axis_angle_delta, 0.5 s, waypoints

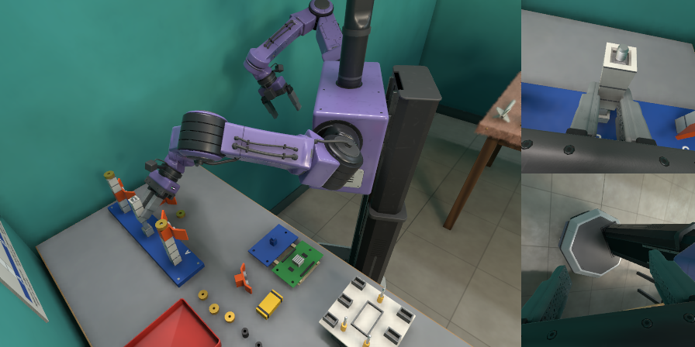R 255 -222 192, -49 -1 -87, -86 16 48, 94. L 598 285 109, 43 72 -55, 86 -52 0, 23. Base. Camera 86 804 758, 21 -74 -64, -97 -22 -6

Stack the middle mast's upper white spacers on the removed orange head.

right position: 0.0 0.0 0.0; rotation: 0.70 0.72 -0.04 0.5
left position: 0.4 -1.2 10.6; rotation: 0.16 -0.99 0.00 0.6; gripper: 0.0
base: 0.0 0.0 0.0
